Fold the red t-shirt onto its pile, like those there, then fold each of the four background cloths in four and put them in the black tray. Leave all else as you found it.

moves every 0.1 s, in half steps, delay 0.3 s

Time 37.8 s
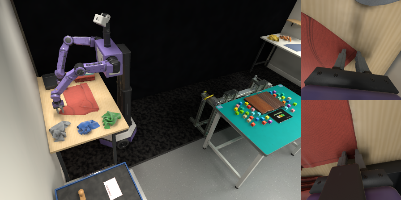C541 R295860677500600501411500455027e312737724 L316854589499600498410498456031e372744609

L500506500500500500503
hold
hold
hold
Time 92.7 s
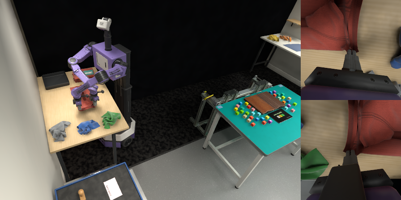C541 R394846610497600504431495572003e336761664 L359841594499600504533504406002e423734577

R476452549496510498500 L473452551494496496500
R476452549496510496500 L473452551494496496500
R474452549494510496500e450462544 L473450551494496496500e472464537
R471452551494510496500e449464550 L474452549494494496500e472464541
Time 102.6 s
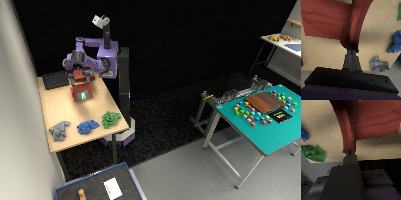C541 R372809650507599485456516589003e336745738 L336804636510598485544482412002e377703591

R478544541494504496500e489540560 L480548543494494498500
R478546543494506496500 L480548545494494498500
R478546543494506494500 L478546545492494498500
R476546545494506494500 L476546545492496498500
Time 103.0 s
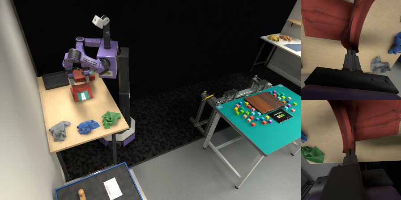C541 R369815656509598482459520589003e334749747 L333810642512598482546478414002e368705599

R476548545494506494500e503538570 L476548545492496498500
R478548545492506496500e509542569 L478550543492494498500
R480550543492506496500 L478550543492494498500
R480552545492506494500 L478550543492494500500
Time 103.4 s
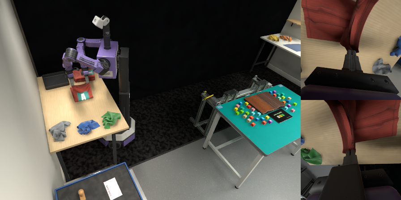C541 R364822664511597478463525589003e334756759 L329818650515596477548473417002e358711610

R480552545492506494500 L476552543492496500500
R478552545492508494500 L476550543492496500500
R478552543494508494500e523534563 L474550543492496498500
R476548543494506494500e527536561 L474548545492494498500
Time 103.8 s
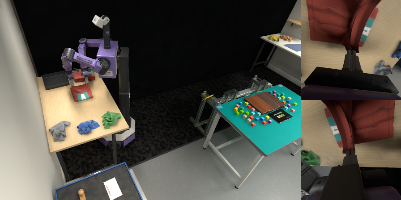C541 R361830672514595472467531589003e336763771 L325826658517595473551468420002e350717621

R476548543494506494500e529532562 L474548543492496498500
R476546545492506494500 L476548543492496498500
R476548547492506494500 L476548543492496498500
R474546547492506494500 L476548545492496498500
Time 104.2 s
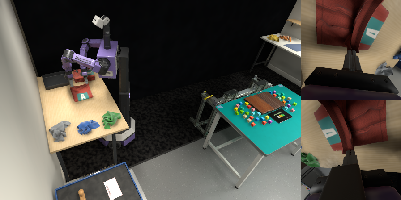C541 R357837679516593468472535589003e341769782 L320834666520593468552463423002e345726631

R474546549494504494500 L476546545492498498500
R474544549494504494500 L476544545492498498500
R476542547494504496500 L476542545492498500500
R480538543494504496500e532514538 L478540543492498500500
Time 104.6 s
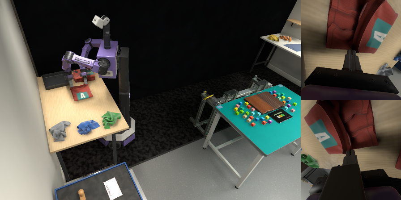C541 R352844687519591463477541588003e347772791 L316841673522591464553458427002e343737642

R482534537494504496500 L482534537494500500500e504560542
R485530529 L484526531496500500500e505552530
R489524519496502498500e511508513 L489520519498500500500e505538516
Re508504508 L494514510e503522510
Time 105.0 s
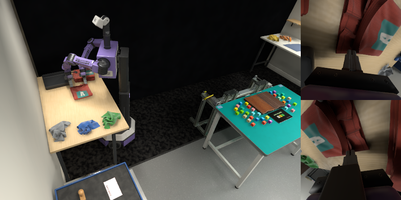C541 R348850695520589459480544587003e352773798 L312847681524588460553454429002e344748652

hold
hold
hold
hold
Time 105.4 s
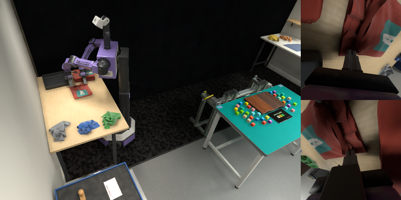C541 R347852698521588458481546587003e354774800 L310849684524588459553453430002e344752654

R498504504502498502540 L498504506502500500540
R496502510504496504540 L494502510504502502540e498502496
R493500512510494506530 L493500512510504502525e495496482
R493496512514492509500 L493498512516506505500e490492465
R494494510517492513500 L494496508522508507500
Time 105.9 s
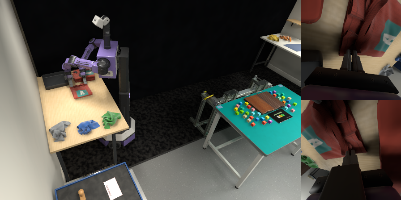C541 R347852698521589458480545587033e354774800 L310849684524588460553453430038e344753654

R494494510521490517500 L496494506524508509500
R498496508525488519500 L498494504527510511500
R500494508527486519500 L500494504529510513500
R500496506525486517500 L500496504529510513500
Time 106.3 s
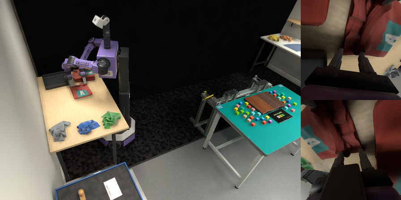C541 R346851700517593467474537589048e352771799 L309847686520592467552462423048e342750646

R498498504521488515500 L500496502525508511500
R498502502514494509500
hold
L500504502502500500500
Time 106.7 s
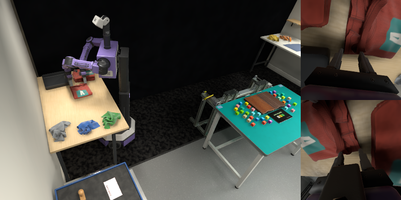C541 R345850702508598482463519591048e346767793 L309845687511598483549480415048e341745635

L502506502
hold
R500504498
R502502494 L502502496
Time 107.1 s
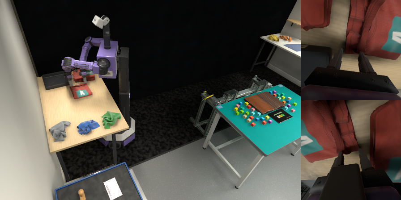C541 R345849702506599487461515591048e345767791 L309844687509599488548485414048e341744633

R504498492e498504494 L504498494
R509494488 L508496490500502500500
R511492483 L515496487
R513496475 L519498483500502500500
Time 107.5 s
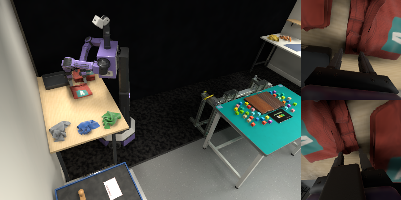C541 R345849702506599487461515591048e345767791 L309844686509599488548485414048e341744632

R513502471 L519500479500502500500
R513508471 L519506475
R511514473 L517512475
R509524480 L513524483
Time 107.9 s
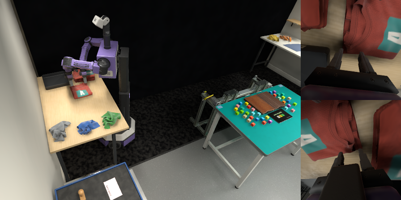C541 R347847699506599487461515591048e343767788 L312843684508599488547485413048e342741629

R507532488e501524486 L509532488
R502536496 L504536496
R500534502 L500534500
R491528514 L494526510498500498500
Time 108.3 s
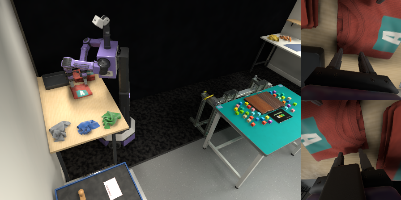C541 R349849694506599487461514591048e342769784 L314844680508599488547485413048e342741626

R487520523498500500500 L487518517
R485516529 L483516523
R487516529 L483518523498500500500
R491520524 L485524515
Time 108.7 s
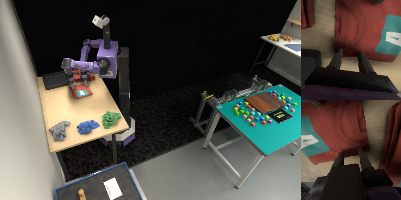C541 R348854695506599487461515591048e343771785 L314849681509599487547484413048e341745629

R495526516 L490528507
R498526508 L492528500
R500524504 L494526500
R500518504500500500500
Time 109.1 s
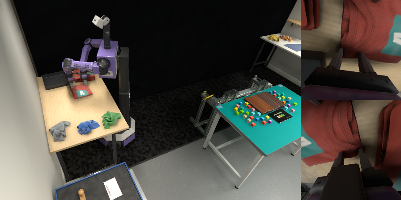C541 R346856700506599486461515591048e345771789 L311851684510599486547483413048e341749633

hold
hold
hold
hold
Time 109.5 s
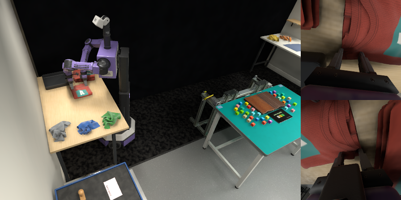C541 R346858701506599486461515591048e345772789 L311853684510599486547483413048e341750634

hold
R500512502498500498490 L498514498498500500490
R500512502498500498490e506510504 L498514498498500500490
R500512502500500498490 L498514498498500500490
R500512500500500498490 L498512498500500500490
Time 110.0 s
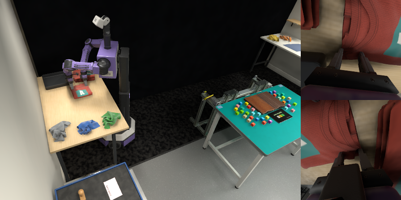C541 R346858701505599486461515591048e345772789 L311853684510599487547484413046e341750633

R500512500500500498490 L498512498500500500490
R500510500500500498490 L500512498500500500490
R500510500500500498490 L500512498498500500490
R500510500500500498491 L500512498498500500490
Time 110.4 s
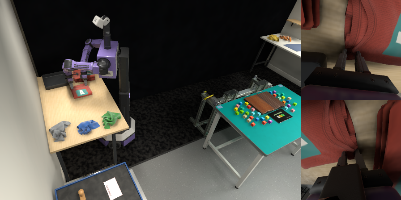C541 R346858701506599486461515591024e346773789 L310854685510599486547483413028e341750633

R500510500500500498492 L500512498498500500490
R500512502500500500494 L500512496500500500495
R498512502500500500495 L500512496500500500495
hold
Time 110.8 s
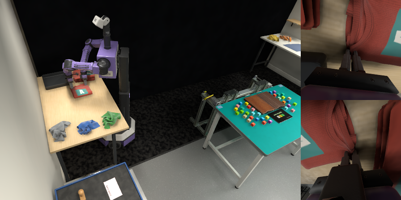C541 R346858701506599485461516591010e346773789 L310854685510599486547483413010e341751634

hold
hold
R500512500 L498512500500502500490
hold
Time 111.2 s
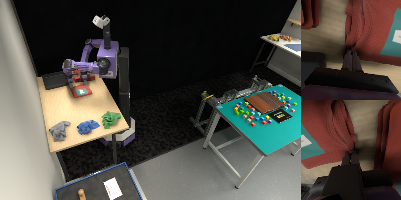C541 R346858701506599485460517590008e346773790 L311854684510599486547483413004e341750634

hold
L500512498500500500500
hold
hold
hold
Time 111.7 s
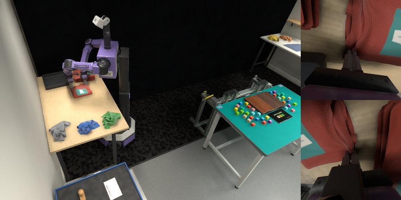C541 R346858701506599485460517590008e346773790 L311854684510599486547483413003e341750634

L498504498
L498498498498500500500
L498490496498500498500
L500488496
L500492498498500498500
hold
L498504500
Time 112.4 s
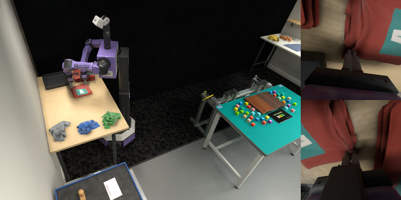C541 R346858701506599485460517590008e346773790 L310852684510598485547482413002e341749633

hold
hold
hold
L500504494498500500535
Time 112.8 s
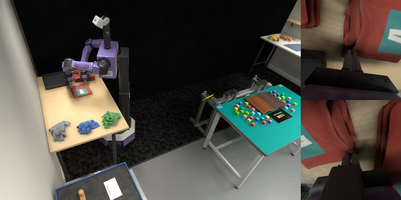C541 R346858701506599485460517590008e346773790 L311850684511598485547481413002e341748633

L502502490
L505506486
L505512484498500500500
L505522488
L502526492
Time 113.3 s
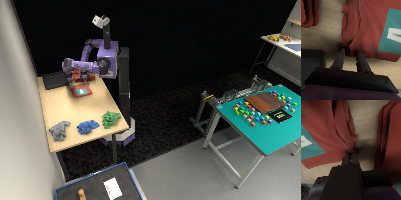C541 R346858701506599485460517590008e346773790 L311850682511598484547481414037e341747632

L502528498
L500524498
L500520498
hold
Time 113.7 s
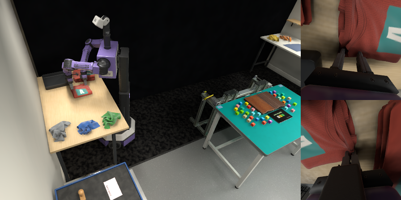C541 R346858701506599485460517590008e346773790 L311853681511598483547480414037e341749632

hold
L502516498498500498490
L502516498498500498490
L502514498498500498490
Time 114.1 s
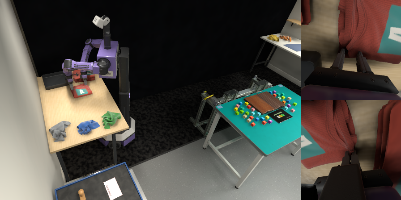C541 R346858701506599485460516590008e346773790 L311853681510598484547481414037e341749632

L502514496498500500490
L500514496498500500491
L500514496498500500491
L500512498500500500494
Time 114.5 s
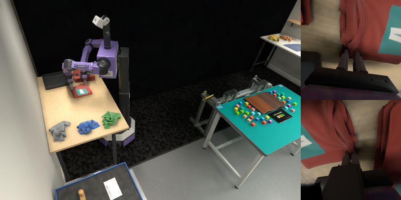C541 R346858701506599485460517590008e346773790 L312854681511598484547480414018e341750632

L500512498500500500495
hold
hold
hold
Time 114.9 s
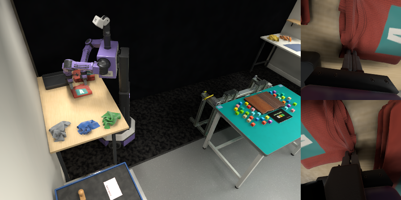C541 R346858701506599485460517590008e346773790 L312854681511598483547480414005e341750632

L500514498500500500490
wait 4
L498506500496502498500
L498496502492502496500
L498490504490500494500
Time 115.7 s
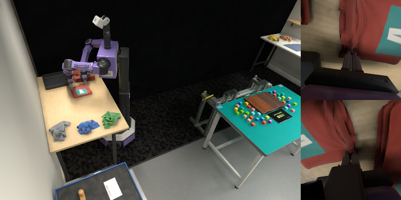C541 R346858701506599485460517590008e346773790 L312854681511598483547480414004e341750632

L498486504490500494500
L498492504492500496500
L498498502
hold
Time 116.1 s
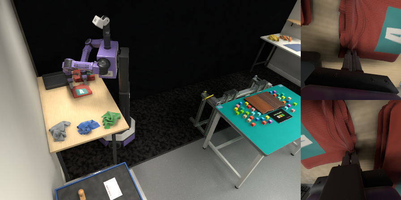C541 R346858701506599485460517590008e346773790 L311851681514597479546475415004e341749635

hold
hold
hold
L496506502492500496526
L494504504484500491500
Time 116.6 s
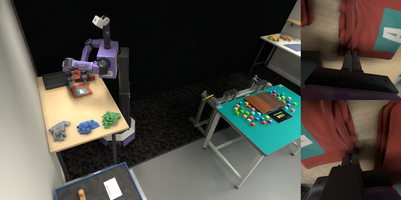C541 R346858701506599485460517590008e346773790 L311850682514596477546473415004e341749636

L496504506482500491500
L498506506486500493500
L498514504492500496500
L498522500
L498526500
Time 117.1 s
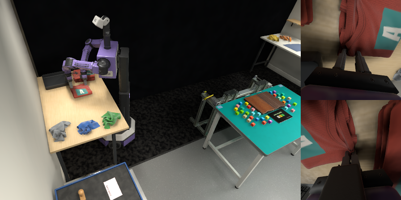C541 R346858701506599485460517590008e346772790 L311850682518593469544464418030e342751643

L498526500
L498520500
hold
L500518498
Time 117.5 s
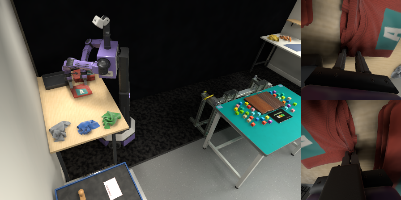C541 R346858701506599485460517590008e346772790 L310852683520592467544462419030e342754645

L500518498498500500500
hold
hold
L502516494
L502516490
